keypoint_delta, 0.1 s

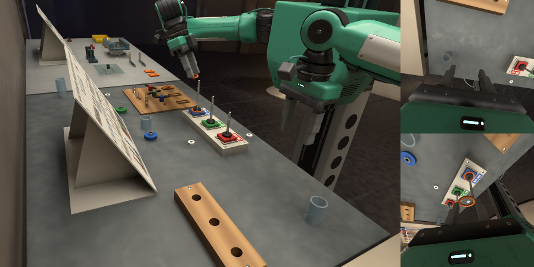R -5 273 933, 42 89 -16, 35 0 94, 40. L 228 269 532, 0 100 0, -47 0 88, 57. Base. Camera 453, 3 48 88, 100 -7 0

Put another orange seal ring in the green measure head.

R537490444521500530492500517 L500500500 B500500500
